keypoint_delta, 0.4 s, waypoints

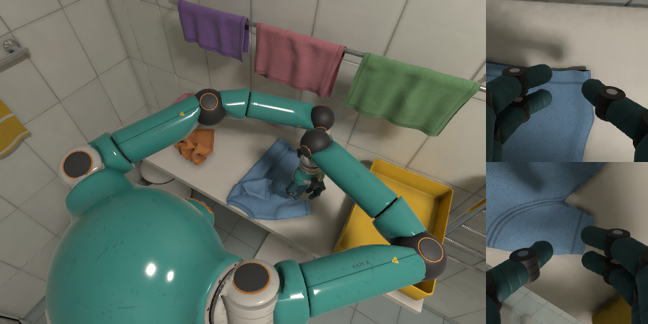R 168 729 432, 3 100 1, 97 -4 24, 23, tips 0 -20 146, 12 19 147, -12 20 147. L 240 741 612, 18 94 30, 85 0 -53, 24, tips 0 21 146, 12 -20 146, -12 -20 147. Base. Camera 1667, -2 79 61, 100 2 0

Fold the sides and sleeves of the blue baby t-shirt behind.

R516512493484499510496503481t500500500i500499500m500500500 L513507488501501497493500502t500500500i500500500m500500500
